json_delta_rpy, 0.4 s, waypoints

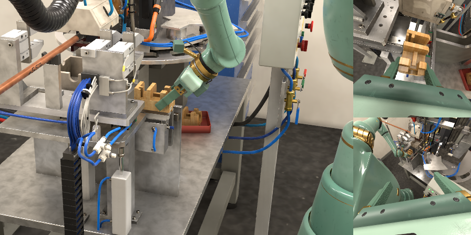R 281 -44 807, 0 76 -65, 100 6 7, 110. L 228 530 325, 48 51 -71, 72 -69 -1, 57. Camera -960 1200 904, 78 -46 -42, -50 -87 3

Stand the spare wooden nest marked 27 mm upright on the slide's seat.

{"right": {"position": {"x": 0.1, "y": -0.3, "z": 0.1}}, "left": {"position": {"x": 0.3, "y": -0.6, "z": -9.4}, "rotation": {"roll": 0.0, "pitch": 0.1, "yaw": 0.0}, "grip": 0.43}}
